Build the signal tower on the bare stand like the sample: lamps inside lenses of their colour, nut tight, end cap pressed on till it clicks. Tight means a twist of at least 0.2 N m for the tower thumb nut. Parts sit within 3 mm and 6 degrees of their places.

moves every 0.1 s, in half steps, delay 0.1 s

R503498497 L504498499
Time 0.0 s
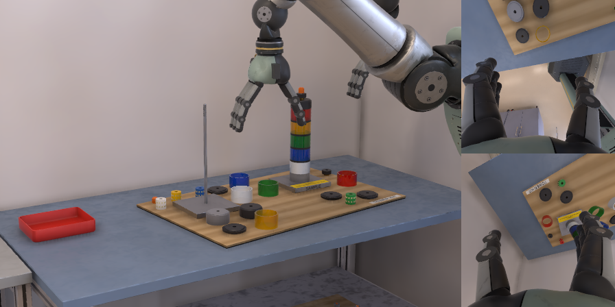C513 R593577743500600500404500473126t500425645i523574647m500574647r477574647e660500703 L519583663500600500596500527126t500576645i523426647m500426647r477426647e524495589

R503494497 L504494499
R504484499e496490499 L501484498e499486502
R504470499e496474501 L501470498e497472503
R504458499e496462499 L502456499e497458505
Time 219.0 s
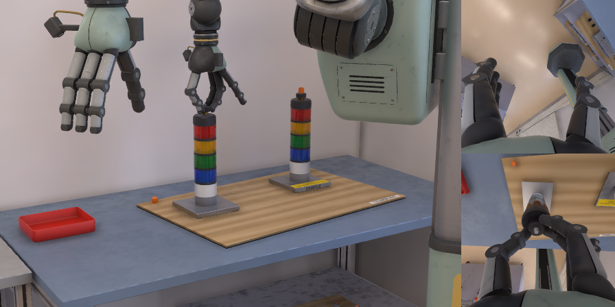C513 R482581709501600500584500555017t500480644i523511646m500515646r477592637e552487722 L457549517500600500540500592126t500576645i523426647m500426647r477426647e517462475

R493498498502616499500r500493504
R492498500501616502500r500493504e491504499
R492498502501616502500r500493504e492492494
R495498504502618499500
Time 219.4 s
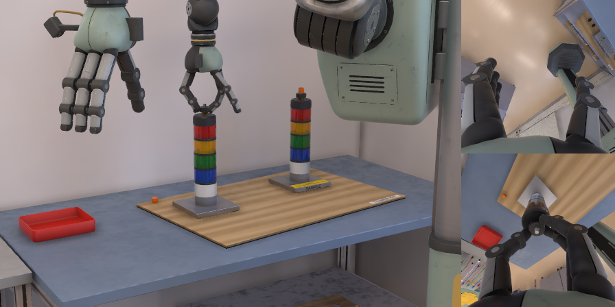C513 R481581708500600499596500471017t500480644i523511646m500515646r477584642e550490722 L457549517500600500540500592126t500576645i523426647m500426647r477426647e517462475

R495498506502618499500e491504497
R496500507500616500500e495500497
R499498509500616500500
R501498510502618499500e496504499
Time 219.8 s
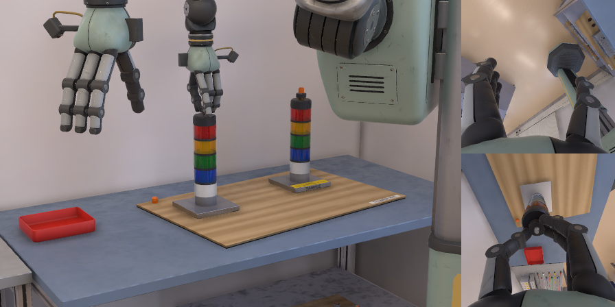C513 R479581709500600500540500408017t500480644i523511646m500515646r477580644e549490722 L457549517501600500540500592126t500576645i523426647m500426647r477426647e517462475

R501498510502618499500e497494497
R503498510500616500500e500500500
R505498509500616500500e499496498
R507498508502618499500e499496498
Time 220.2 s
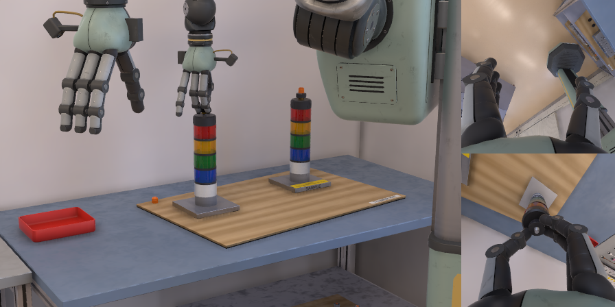C513 R479581711500600500455500411017t500480644i523511646m500515646r477580644e549490722 L457549517501600500540500592126t500576645i523426647m500426647r477426647e517462475

R509498508502616499500e501504502
R510498505500616500500e502500501
R512498505500616500500e502500501
R513498502502616499500e502496499
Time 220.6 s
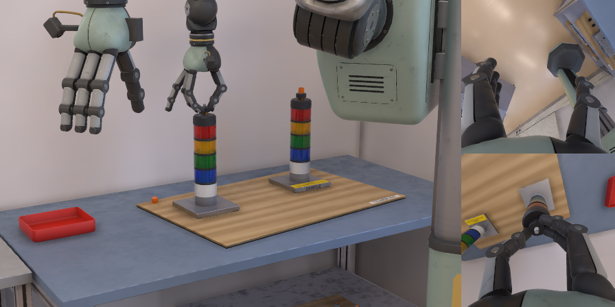C513 R480581712500600500403500477017t500480644i523511646m500515646r477580644e550490722 L457549517501600500540500592126t500576645i523426647m500426647r477426647e517462475

R513498500502618499500t500504499i500497499m500495499r500499500e504498501
R512498498500616500500t500501500i500499500m500498500e503506503
R510498497500604500500t500499500i500501500m500501500r500501500e502514506
R505500496500556500500r500501500e499508502
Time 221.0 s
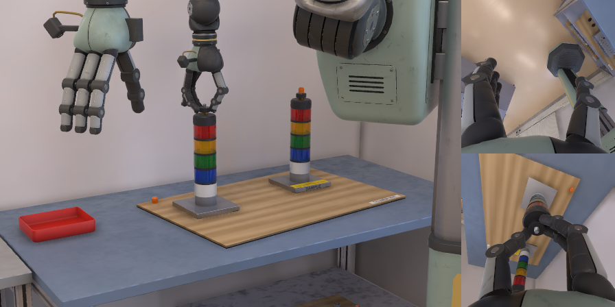C513 R482581712500600500419500559018t500480644i523512646m500516647r477579645e552490723 L457549517501600500540500592126t500576645i523426647m500426647r477426647e518462475

R504500499500510500500t500499500i500501500
R502498499500490500500t500499500i500501500m500501500
R500498500500476500500t500496500i500504500m500503500
R498498501500440500500t500494500i500509500m500507500r500508495
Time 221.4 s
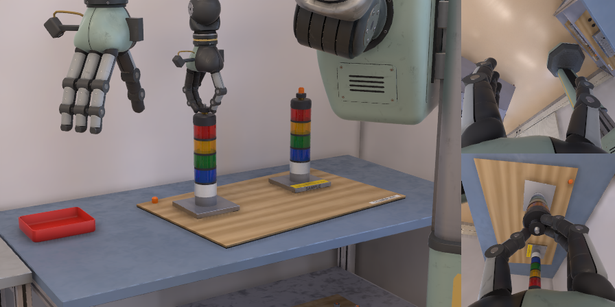C513 R482581712501600500425500567021t500479644i523513646m500517647r477581644e552491723 L457549517501600500540500592126t500576645i523426647m500426647r477426647e517462475

R496498501500404500500i500510500r500512493e493486492
R496498501498388501500t500497500m500504500r500513492
R496500499498384501500t500500501r500513491e490482488
R496500499501386502500r500510492
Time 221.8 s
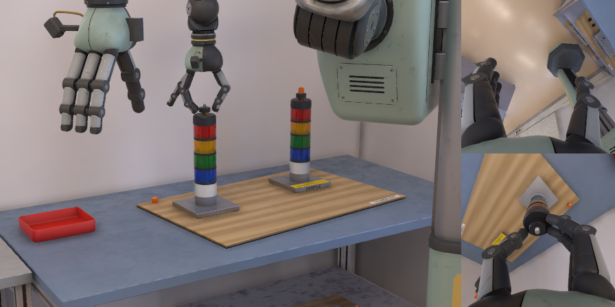C513 R481581712500600500400500502032t500474645i523523646m500523647r477592638e551489722 L457549517501600500540500592126t500576645i523426647m500426647r477426647e517462475

R497498497500386500500t500501500r500508493
R497498497498386501500t500501500r500505495e490480486
R498498494498388501500r500503497e492494494
R500498494500386500500
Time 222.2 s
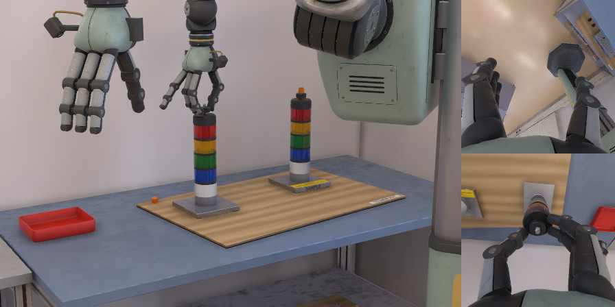C513 R479581712500600500433500426031t500474645i523524646m500523647r477601630e549485720 L457549517501600500540500592126t500576645i523426647m500426647r477426647e517462475

R500500494500386500500
R502498493498386501500r500501500e495500497
R504498493498384501500
R506500494499386502500e501504502
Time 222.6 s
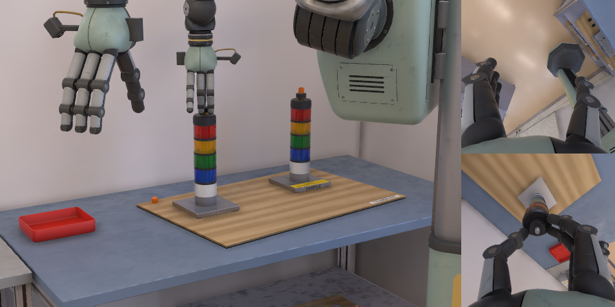C513 R479581710500600500512500401031t500475645i523524646m500523647r477603629e549484719 L457549517501600500540500592126t500576645i523426647m500426647r477426647e517462475

R505498494501388502500e500500500
R507498496500388500500e498504501
R507498496500384500500e498504501
R510500497498386501500
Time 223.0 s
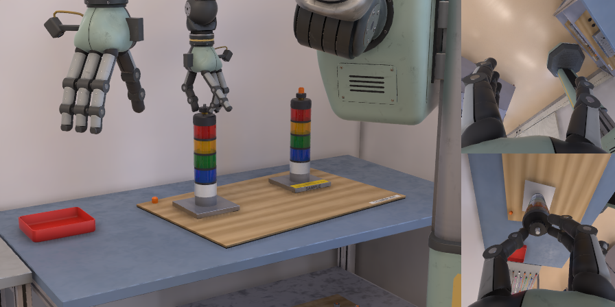C513 R480581709500600500583500444031t500475645i523524646m500523647r477603629e549484720 L457549517501600500540500592126t500576645i523426647m500426647r477426647e517462475

R510498499498386501500e502500501
R510498499500386500500e502500501
R511500501500384500500
R509498503500384500500e502500501
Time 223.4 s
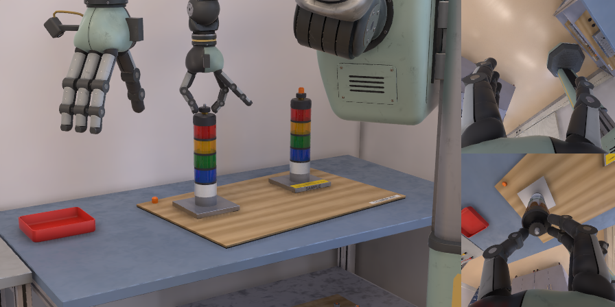C513 R482581709500600500597500526031t500475645i523524646m500523647r477603629e550484720 L457549517501600500540500592126t500576645i523426647m500426647r477426647e517462475

R508498506498386501500t500502500i500499500m500498500
R508500506498384501500t500505500i500496500m500495500e503504503
R506498506498386501500t500505500m500495500e501504502
R504498507500384500500t500505500i500496500m500495500e497496497
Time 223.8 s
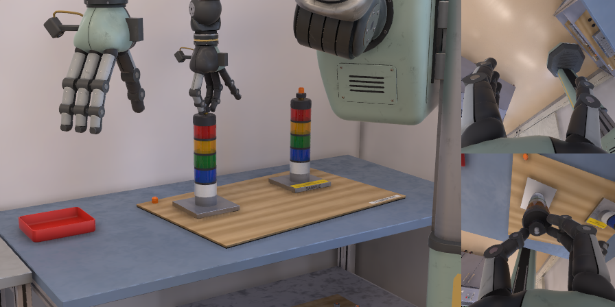C513 R483581710501600500544500590026t500477645i523522646m500521647r477603629e551484720 L457549517501600500540500592126t500576645i523426647m500426647r477426647e517462475

R502498508500396500500t500505500i500496501m500495500e496486493
R501498504500440500500t500500499i500496501m500495500e496490495
Rt500499500i500495500m500495500
R502500501500496500500i500494500m500500499
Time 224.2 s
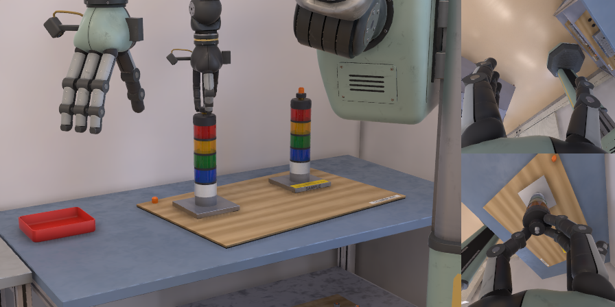C513 R483581711501600500486500599019t500479645i523518647m500516647r477603629e551482720 L457549517501600500540500592126t500576645i523426647m500426647r477426647e517461475

Ri500494500
Ri500494500
R502498499501512502500i500494500
R503498495501554502500t500503499i500498499m500499500
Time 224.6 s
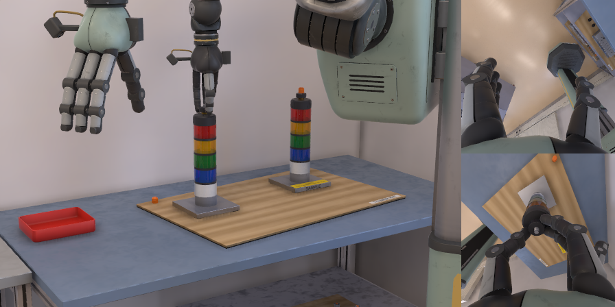C513 R483581711501600500486500599021t500478645i523512647m500517646r477603629e551482720 L457549517501600500540500592126t500576645i523426647m500426647r477426647e517461475

R502498493500596500500t500506498i500497498m500496499r500498502
R501498491500614500500t500507498r500495505e495516504
R500498492500618500500i500497498m500495499r500492506e495516504
R498498492500616500500t500507498i500496498m500495498r500493506e493518504
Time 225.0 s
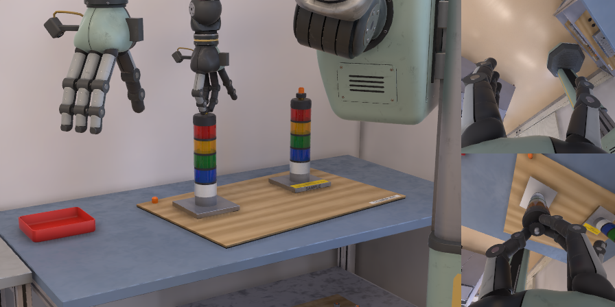C513 R483581710500600500553500585019t500480645i523511647m500517646r477600632e552485721 L457549517501600500540500592126t500576645i523426647m500426647r477426647e517462475

R496498495500616500500i500495498m500494498r500494505e492516502
R494498495502614499500t500508498i500494498m500493498r500493505
R495498497502614499500r500494504
R494498500500618500500e491506499
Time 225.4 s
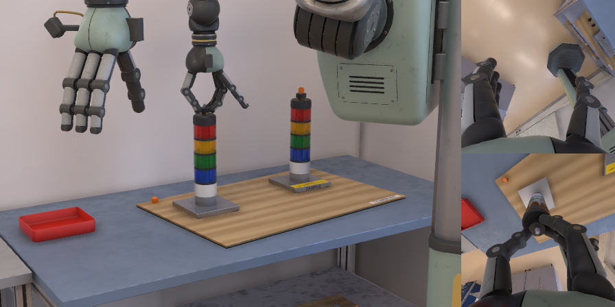C513 R481581709500600500599500515018t500481645i523511647m500517646r477591638e551489722 L457549517501600500540500592126t500576645i523426647m500426647r477426647e518462475

R494498502500618500500m500492497r500496502e493496496
R494498502502618499500t500507497r500495503
R495498504502616499500e491506499
R497498505500618500500r500495503e494496495
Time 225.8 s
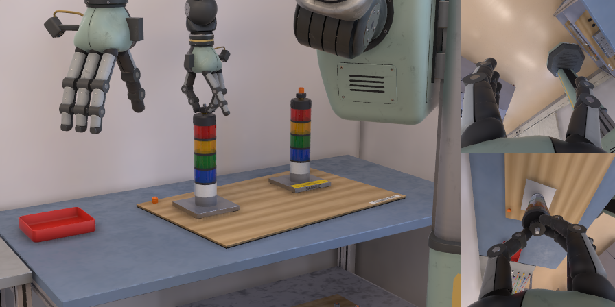C513 R480581709500600500575500433018t500481645i523511647m500517646r477586642e550490722 L457549517500600500540500592126t500576645i523426647m500426647r477426647e517462475

R498498507500616500500
R498498507502618499500e495500497
R500498508502616499500e497496497
R502498508502616501500e498504501
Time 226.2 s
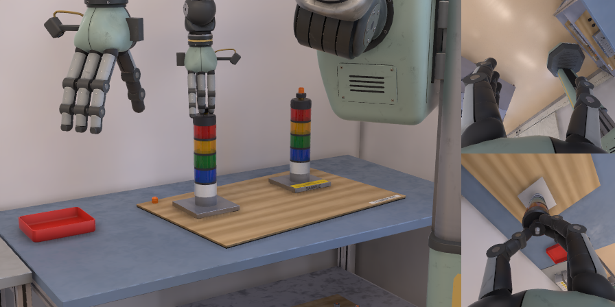C513 R479581710500600500497500400018t500481644i523511647m500516646r477582644e549490722 L457549517501600500540500592126t500576645i523426647m500426647r477426647e517462475

R504498507502618499500e500498500
R504498507500618500500e500498500
R506498506500618500500e503506503
R508498506500616500500e502502501
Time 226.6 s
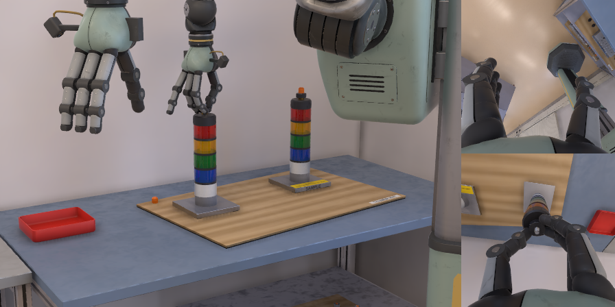C513 R479582712500600500422500438018t500480645i523511647m500516646r477582644e549490722 L457549517501600500540500592126t500576645i523426647m500426647r477426647e517461475

R510498505502618499500e502496499
R511498503502616499500e502500501
R511498501500618500500t500505499i500497499m500495499e502500501
R510498499500618500500t500502500i500499500m500499500e503504503
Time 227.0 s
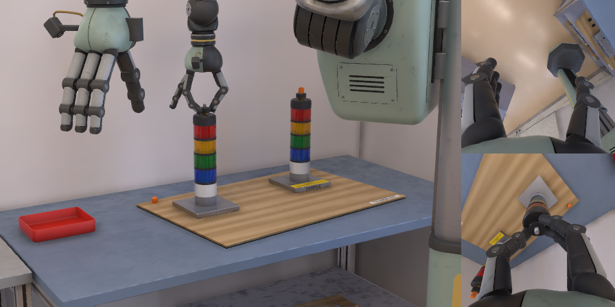C513 R481582712500600500402500520018t500480645i523511647m500516646r477582644e551490723 L457549517501600500540500592126t500576645i523426647m500426647r477426647e517462475

R510498497502604499500t500499500i500501500m500501500e501510504
R506498498500558500500e499510502
R502498499500510500500i500501500m500501500
R502498499500490500500t500499500i500501500m500501500
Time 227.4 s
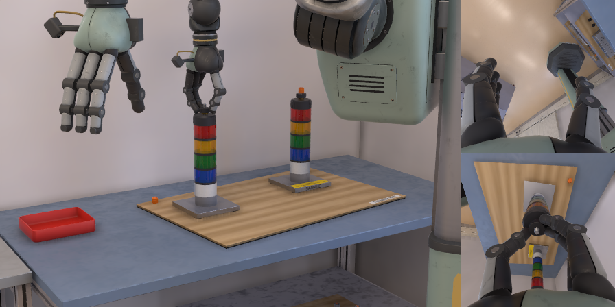C513 R482581712500600500429500571021t500478645i523512647m500517646r477582644e552491723 L457549517501600500540500592126t500576645i523426647m500426647r477426647e517462475

R502498499500476500500t500497500i500504500m500504500
R500498500500438500500t500494499i500509499m500506500r500508495
R496500501500404500500i500512499m500505500r500512493e491484490
R494500502498390501500t500497500i500509500r500512492
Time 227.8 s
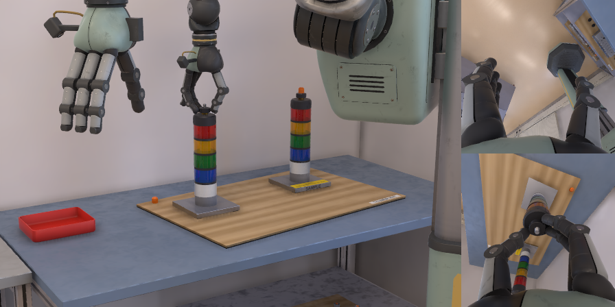C513 R481581712501600501410500543028t500475645i523517646m500521646r477585642e551491723 L457549517501600500540500592126t500576645i523426647m500426647r477426647e517462475

R496498499498386501500t500500501i500505500r500511492e492478488
R498498499499384502500t500502500r500509493
R497498497500384500500r500508493
R497498497500384500500t500501500
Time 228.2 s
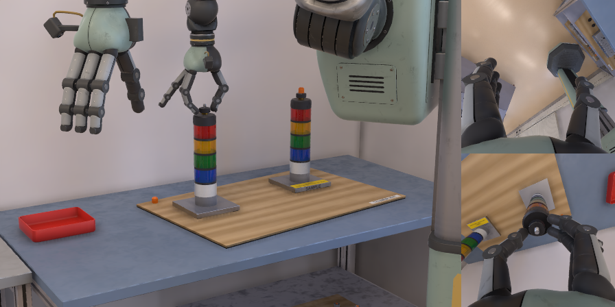C513 R480581712500600500408500461031t500474645i523524646m500523646r477599633e550486721 L457549517501600500540500592126t500576645i523426647m500426647r477426647e517462475

R496498495500384500500
R500500494498386501500
R500498494498386501500r500501499e496506501
R502498493500386500500
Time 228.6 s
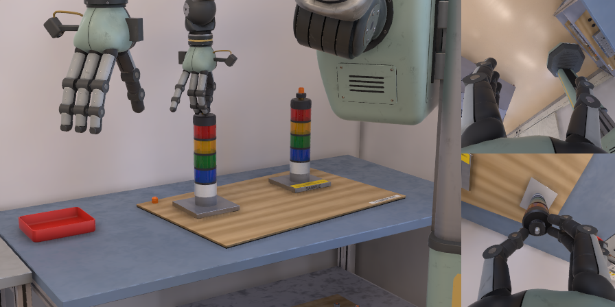C513 R479581711500600500470500405031t500475645i523524646m500523646r477602629e549484719 L457549517501600500540500592126t500576645i523426647m500426647r477426647e517462475

R504500493500386500500
R506498492498386501500e498504501
R506498494498386501500
R507500496499386502500e502502501
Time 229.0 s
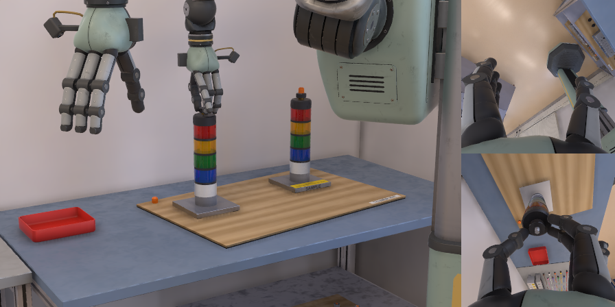C513 R479581709500600500552500415031t500475645i523524646m500523646r477602629e549484719 L457549517501600500540500592126t500576645i523426647m500426647r477426647e517462475

R508498498499386502500e502500501
R510498497500386500500e499496498
R510498499500386500500e501502502
R510498499500384500500e502502501
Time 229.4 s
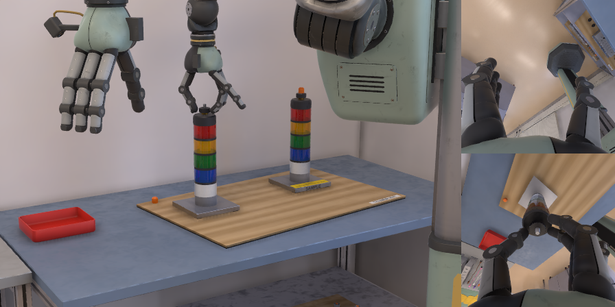C513 R481581709500600500599500483031t500475645i523524646m500523646r477602629e550484720 L457549517500600500540500592126t500576645i523426647m500426647r477426647e517462475

R509500501498386501500e502500501
R509498503498384501500e502502501
R508498506500386500500t500502500i500499500m500499500
R508500506500384500500t500505500i500496500m500496500e501504502
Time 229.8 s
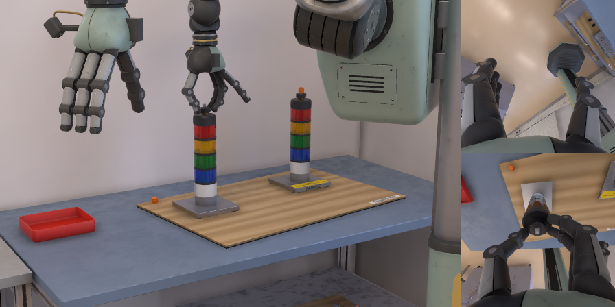C513 R482581709500600499577500563031t500475645i523524646m500523646r477602629e551484720 L457549517501600500540500592126t500576645i523426647m500426647r477426647e517462475

R506498506498384501500t500505500e501502502
R504500507498384501500t500505500i500496500m500496500
R502498508501398502500t500505500i500496500m500496500
R504498505500438500500t500500499i500496500m500496500
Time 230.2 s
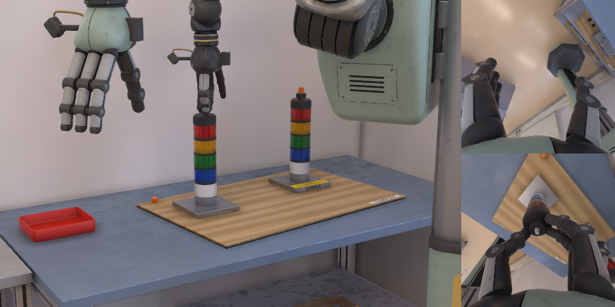C513 R483582711501600500503500600023t500479645i523520646m500519646r477602629e551484720 L457549517501600500540500592126t500576645i523426647m500426647r477426647e517462475

R503498503500478500500t500499499i500496500m500496500
Ri500496500m500496500
Ri500496500m500501500
R501498498500512500500i500496500m500501500
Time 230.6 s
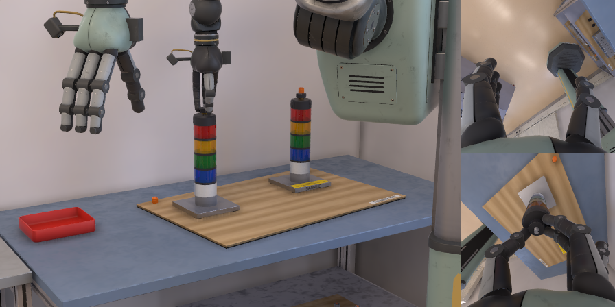C513 R483581711501600500485500599020t500478645i523515646m500516647r477602629e551482720 L457549517501600500540500592126t500576645i523426647m500426647r477426647e517462475

R503498495500554500500t500499500i500496500
R502498493500596500500i500496500
R501500491500612500500i500496500e497516505
R500500492502616499500i500496500e495514504
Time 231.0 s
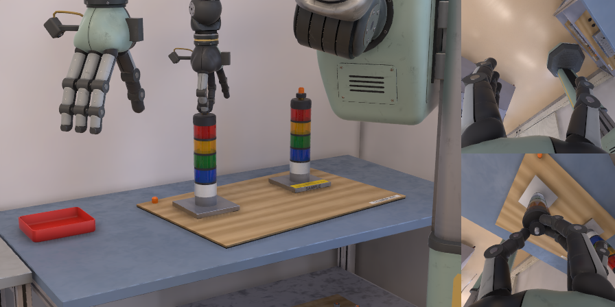C513 R483581710500600500533500594023t500477644i523511646m500518647r477602629e552485721 L457549517501600500540500592126t500576645i523426647m500426647r477426647e517462475

R498498492502616499500i500501500e493516504
R498498494500618500500t500504499i500499499m500496499r500499502e493518504
R496500495500618500500t500507498i500497498m500493498r500496503
R496500495500616500500t500508498i500495498m500492498r500494505
